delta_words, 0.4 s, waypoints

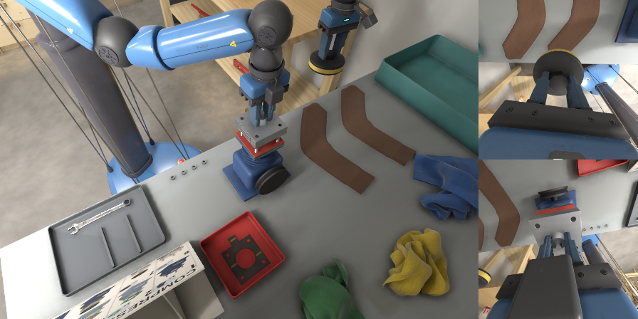R 52 475 452, 0 100 0, -85 0 -53, 25. L 264 482 716, 0 100 0, -93 0 -37, 36. Base. Camera 1589, 0 82 57, 100 0 0

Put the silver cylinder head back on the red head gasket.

R left 1 down 26 away 1 close 25 L left 1 up 1 tipaway 0 close 36 B500500500
